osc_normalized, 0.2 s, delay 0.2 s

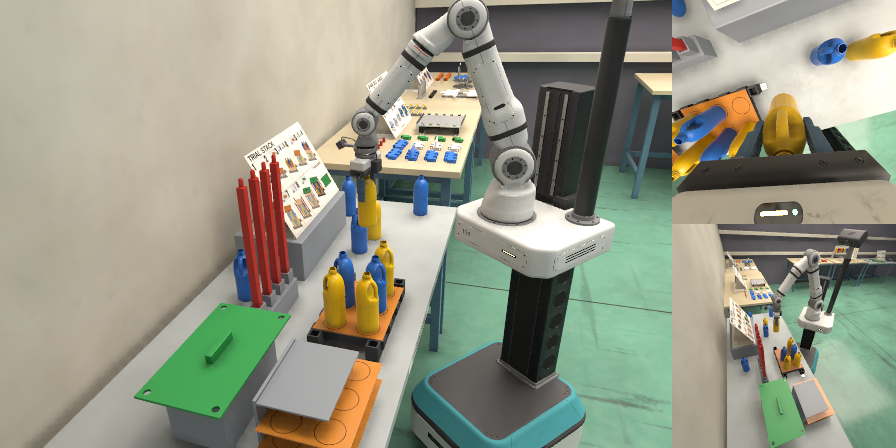R 360 -276 286, -1 0 -100, -89 -46 1, 54. Base. Camera 1151 886 868, -45 -78 -43, -85 52 -5

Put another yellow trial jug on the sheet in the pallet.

[0.195, 0.171, -0.086, -0.002, -0.007, 0.138, 0.09, 0.000, 0.000, 0.000]
